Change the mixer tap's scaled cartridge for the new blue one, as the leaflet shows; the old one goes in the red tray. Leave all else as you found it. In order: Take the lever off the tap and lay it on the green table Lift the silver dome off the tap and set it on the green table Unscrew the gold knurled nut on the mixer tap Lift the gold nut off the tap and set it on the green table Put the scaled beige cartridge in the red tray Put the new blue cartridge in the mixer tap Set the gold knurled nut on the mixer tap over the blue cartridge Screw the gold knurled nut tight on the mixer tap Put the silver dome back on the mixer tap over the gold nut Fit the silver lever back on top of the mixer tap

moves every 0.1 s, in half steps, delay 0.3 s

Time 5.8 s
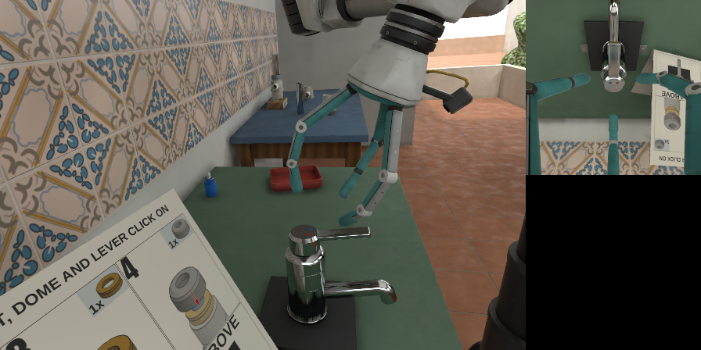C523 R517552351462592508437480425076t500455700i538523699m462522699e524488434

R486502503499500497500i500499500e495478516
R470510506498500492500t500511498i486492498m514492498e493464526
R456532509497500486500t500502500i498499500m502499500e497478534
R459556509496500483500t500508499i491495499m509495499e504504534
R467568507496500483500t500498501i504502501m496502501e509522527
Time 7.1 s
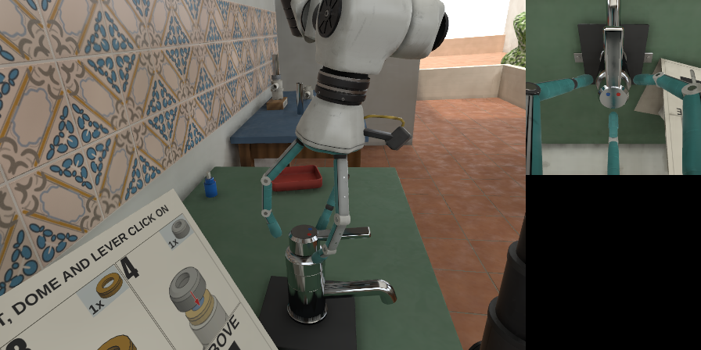C523 R508569353478597505434489426067t500460700i535520700m465520700e525489440

hold
hold
R501498498
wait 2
Rt500506500i495497500m505497500
Rt500511500i490494500m510494500
Rt500512500i490494500m510494500
Rt500511500i490494500m510494500
Rt500506498i493496498m507496498
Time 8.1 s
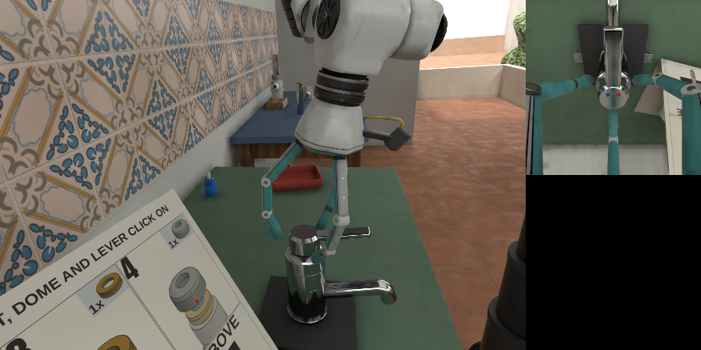C523 R508569353478597505434489426055t500466700i530517700m470517700e525489440

Rt500512496i486492495m515491495
R501498498t500519494i477487491m523486491
Rm524486491
hold
hold
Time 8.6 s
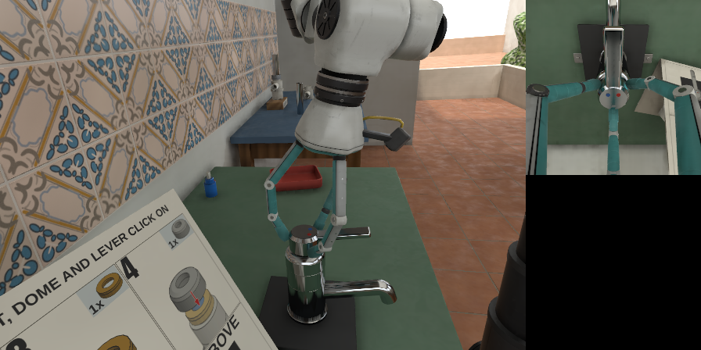C523 R508569353478598505434489426040t500474699i523513699m477514699e525489440

R501494498
R503492499
R503488499
R501484498
R501476498
R503472499i477487492m522485492
R501466498
R501458498
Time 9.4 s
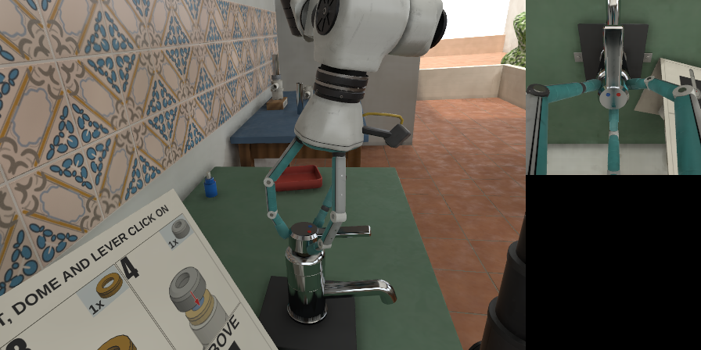C523 R508567353478597504434489426039t500474699i523513699m478513699e524488441

R503462499
Ri477489492
hold
R504496498
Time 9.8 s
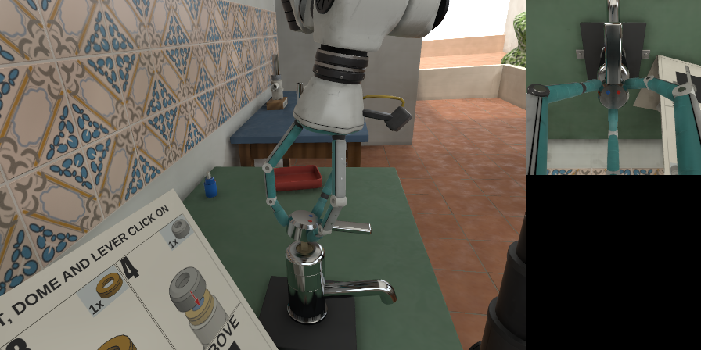C523 R508561353478597504434488426039t500474699i523512699m477512699e524485441

hold
Ri476490492m523487492
hold
R502496504
R503494528
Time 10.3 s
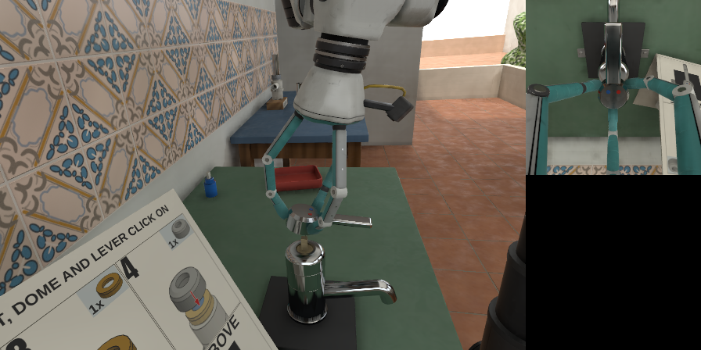C523 R508560353478597505434489426039t500475698i523512699m477513699e524484441

R503492557
R505492591
R506494616e528484616
R507496629
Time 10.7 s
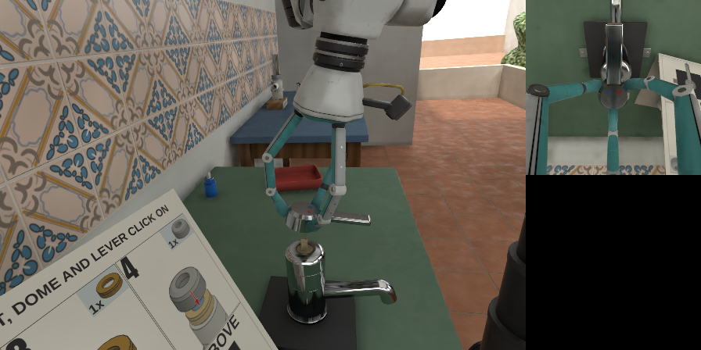C523 R508560357478597505434488426039t500475698i522513699m477513699e524484445

R506500630m524488491
R507508629
R508518627
R508532624
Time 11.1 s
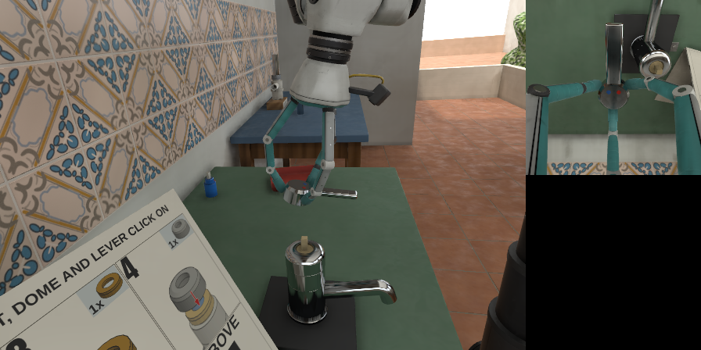C523 R509559379478597504434488426039t500475698i522513699m477513699e530482466

R507544621e576496604
R505560613e574498591
R504574600t500515496i476490492m525487491
R503592583
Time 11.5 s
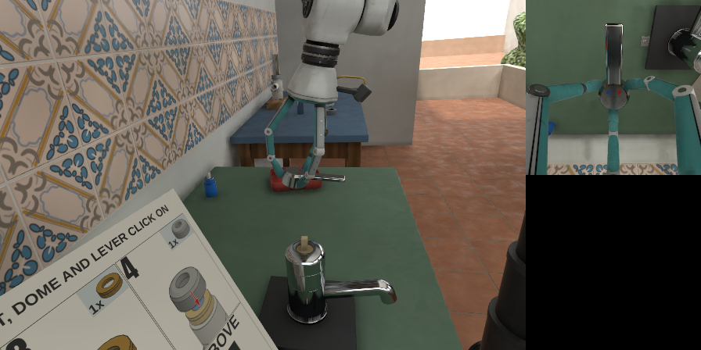C523 R509565401478597504434488426039t500475698i522513699m477513699e542482487

R505606565
R504616545
R504614527
R503596514e509536494
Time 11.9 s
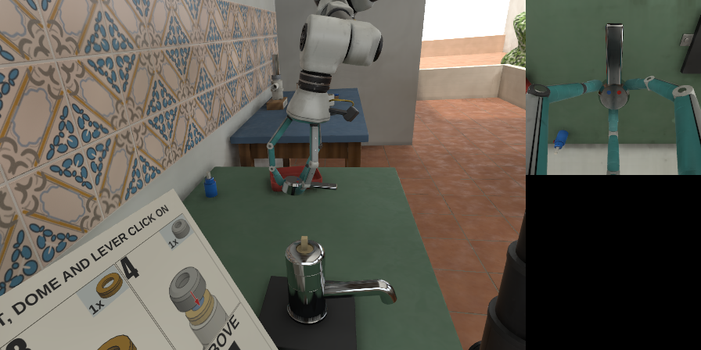C523 R509580417478598505434489426039t500475698i522513699m477513699e552485497

R504574505e504526493
R503548499
R503530499
R504514498i475491492
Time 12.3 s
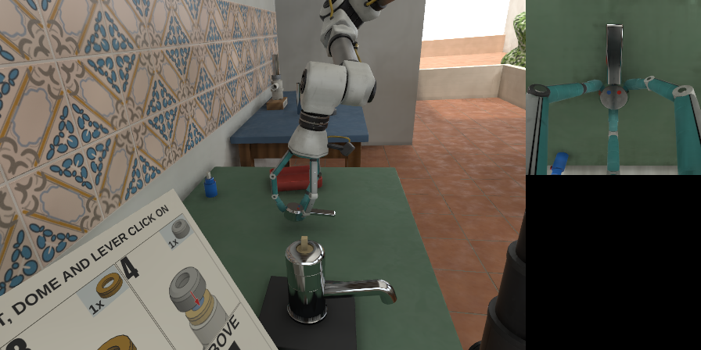C523 R510598421478597505434489426039t500475698i522513699m477513699e554492496

hold
hold
Rm526488491
R501504498
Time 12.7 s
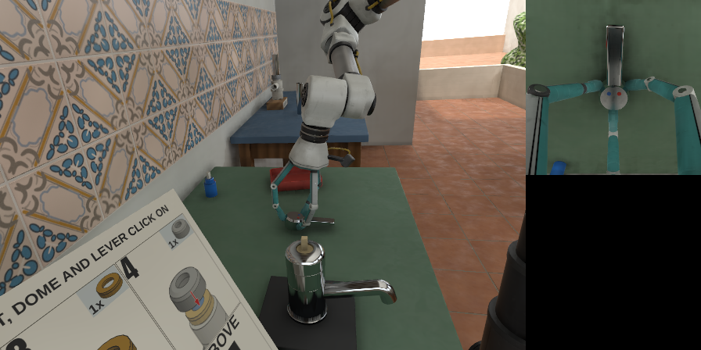C523 R510602421478597505434489426039t500476698i521514698m476514699e554493495

Rt500510498i483492495m520491494
Rt500503500i494497499m507497499
Rt500499500i501500500m499500500
Rt500499500i501501500m499500500
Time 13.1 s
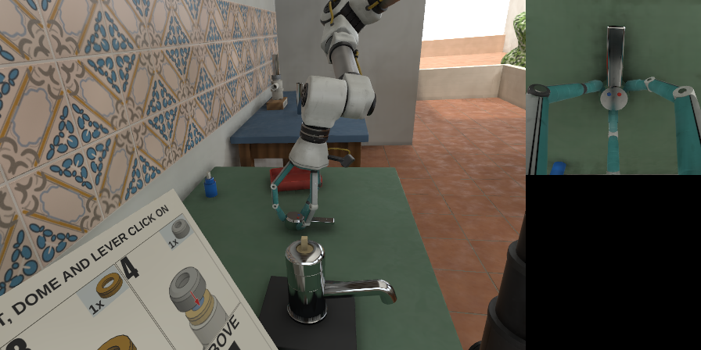C523 R510602421478597504434489426039t500476698i521514698m475514699e554493495

Rt500498500i501501500m499500499
R504498498t500498500i502501500m499501499
Rt500494500i505503500m496502499
Rt500488501i511505501m491506500
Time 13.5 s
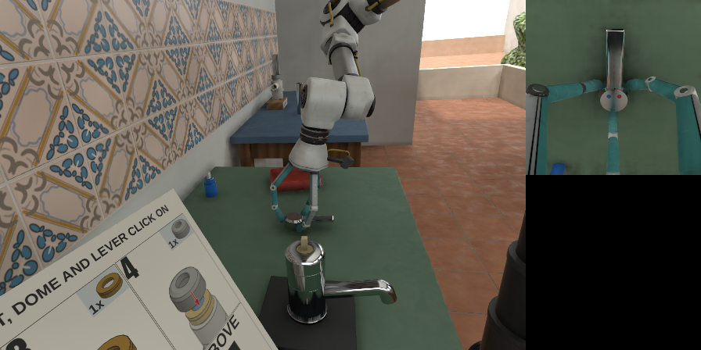C523 R510603421478597505434489426044t500474698i523515698m473515700e554493495

Rt500484501i514506501m489507501
Rm493505501
Rt500493500i507503500m497502500
Rt500496500
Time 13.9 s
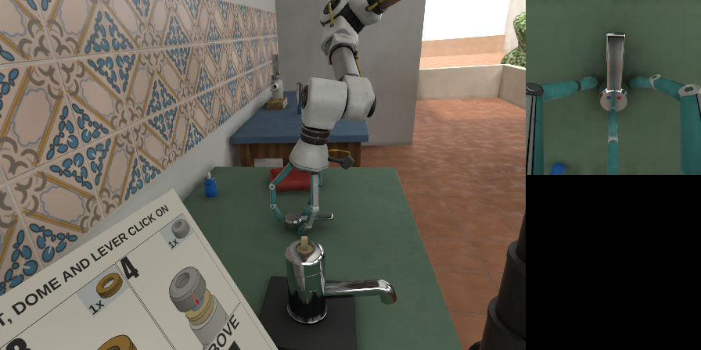C523 R510603421478597505434489426067t500461699i533520699m464521699e554494495

R501494498i504502501
R501470498t500498501
R501438498
R501402491500502500500t500501500i499499499
R501382479499506497500e493450515
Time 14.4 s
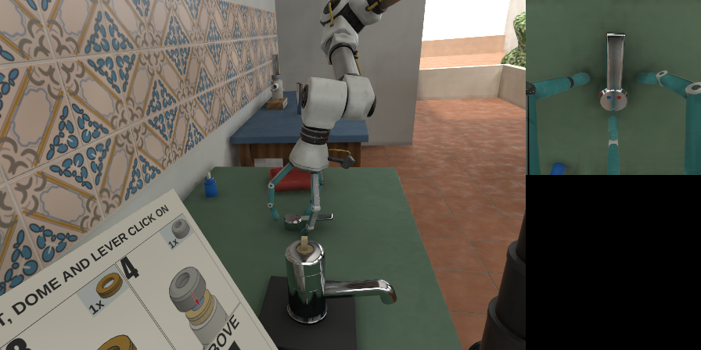C523 R510602421478597505434489426079t500453699i540523700m461523699e554493495

R499378457496512495500e476454494
R498386434495518492500t500501500e459460476
R497400410495522490500
R496416392495526490500
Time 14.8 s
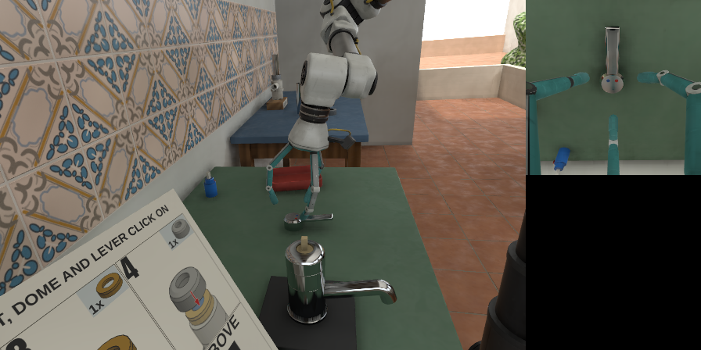C523 R510586419479598504432488427078t500454699i540523699m461523699e553486497

R495432380493528488500
R496446374493530488500
R497458369495530490500e433500397
R496468366495530490500e437500388
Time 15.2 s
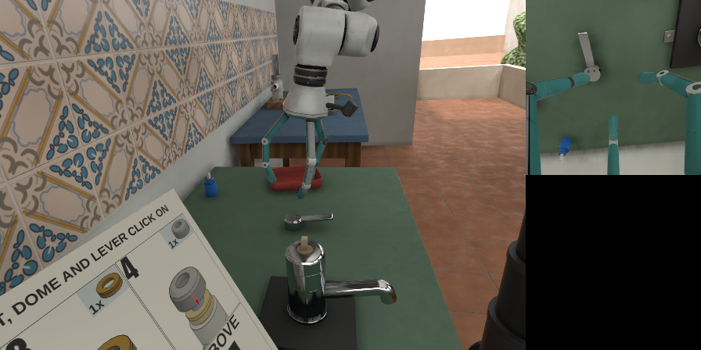C523 R509569403484599503423490438078t500455700i540523699m461523699e542483486

R496478364495530490500
R496488364496530488500
R495496368495530490500
R497506379497530491500
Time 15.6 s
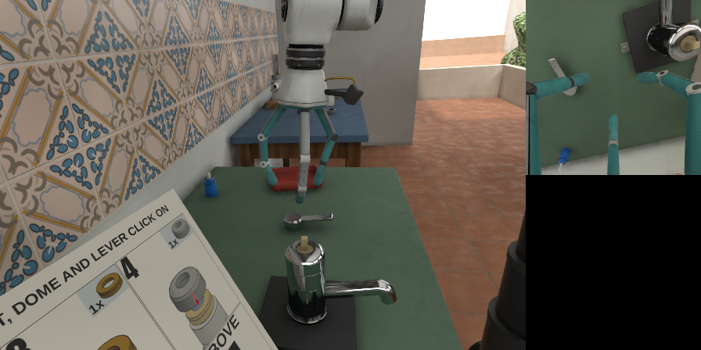C523 R508562381492600502412494453078t500455700i540523699m461523699e530483466

R499522409497530493500
R500538441498528496500
R500554471498528499500e505530477
R500560488497526501500
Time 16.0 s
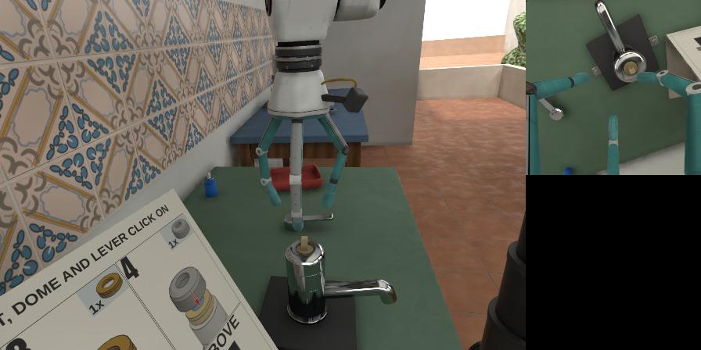C523 R508563358499600501405499470078t500455700i540523699m461523699e525487446

R504556498499520502500
R503544499499514502500
R503526499
hold
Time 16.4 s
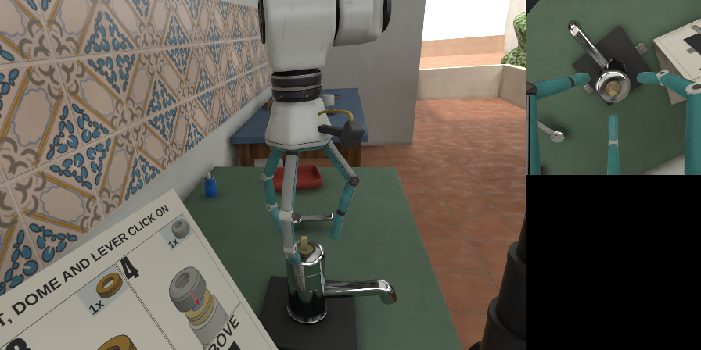C523 R508572353501600500401501486078t500455700i540523699m461523699e526492442

hold
hold
hold
Rt500506500i495498500m505497500
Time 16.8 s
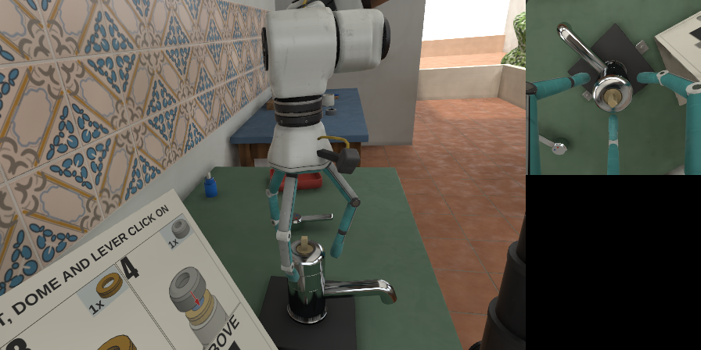C523 R508577353500600500400500491078t500455700i540523699m461523699e527494442

Rt500511500i490495500m510494500
Rt500512500i490494500m510494500
Rt500505500i491495500m504497500
Rt500499500i496498500m504498500
Rt500505499i496497499m506497499
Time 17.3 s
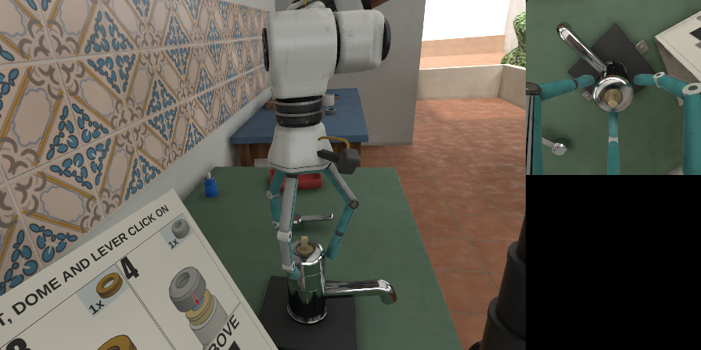C523 R508577353500600500400500491058t500465700i531518699m469518700e527495442

Rt500514497i487492497m515491496
Rt500521495i478487494m523487493
Rt500521494i476486492m524486492
hold
R501496498m524485493
R501492498t500520496
R501488498
R501484498
R501470498
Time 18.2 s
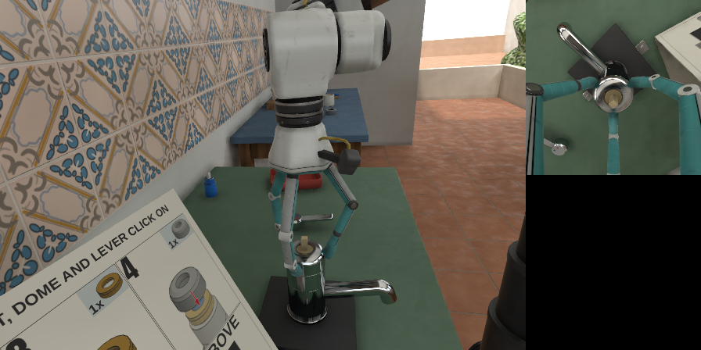C523 R508577353500600500400500491053t500467699i528517699m472517699e527495442

R503460499
R502446497
R502434497
R504440498
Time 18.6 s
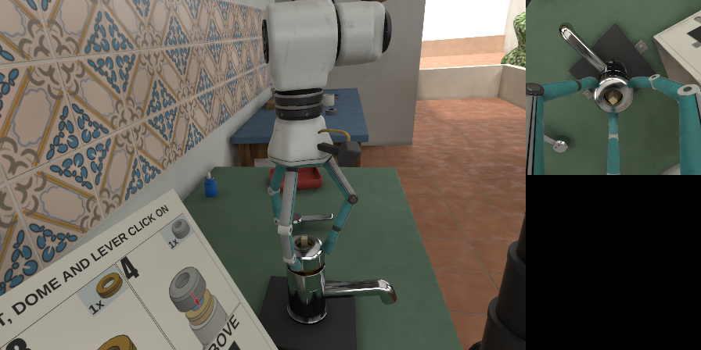C523 R508573353500600500400500491053t500467699i528517699m472516699e526493443

R503460499
Ri477485493
hold
hold
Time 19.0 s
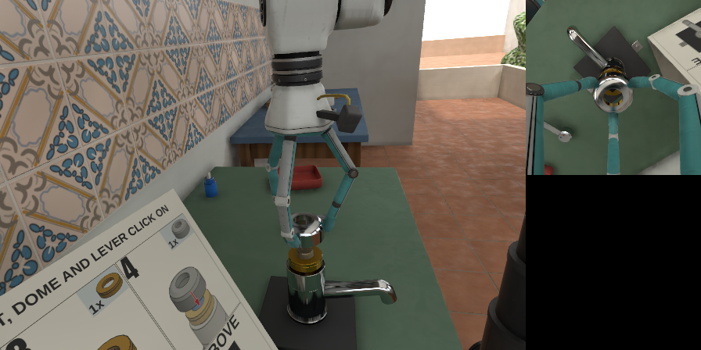C523 R508563353500600500400500491053t500467699i528517699m472516699e525489443

R494490524500506500500e501488527
R483482556500512500500
R471480593500520500500
R465488613500526500500
R461506623500532500500
